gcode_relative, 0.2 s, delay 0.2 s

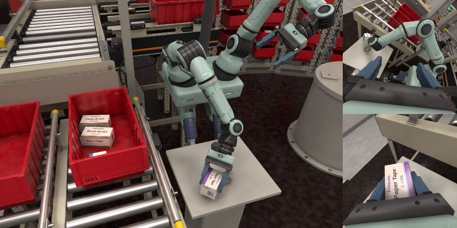R 532 -223 50, 52 -53 -67, -72 -70 0, 59. L 302 67 415, -5 -83 -55, -91 -18 37, 94. Camera 1016 -524 787, -76 23 -60, 29 96 0

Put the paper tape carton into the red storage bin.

T1 G91 G1 X0.0 Y0.3 Z9.3 A0.0 B0.0 C0.0 S49.1
